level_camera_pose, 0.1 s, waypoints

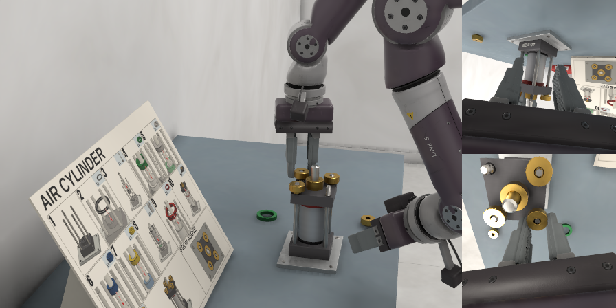R 126 491 1244, 0 100 0, -100 0 0, 24. L 222 545 1085, -44 57 69, -85 0 -53, 42. Base. Camera 633, 0 35 94, 100 -1 0
R532623561500600500400500500024 L556636521456557569415500447042 B500500500

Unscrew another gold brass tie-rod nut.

R530623560499600499428499431000
